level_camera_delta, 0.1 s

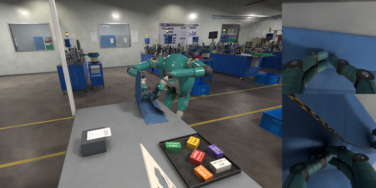R 11 484 1219, 6 85 -53, 64 -44 -63, 0, tips 0 -2 144, 12 3 145, -12 4 145. L 93 452 1170, -53 84 -13, 23 -1 -97, 4, tips 0 11 145, 12 -10 146, -12 -11 147. Base. Camera 1304, -1 33 94, 100 3 0

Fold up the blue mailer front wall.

R502518504503500500500t500511494i500489497m500492497 L496505501500500499508t500500500i500500500m500485504 B500500500
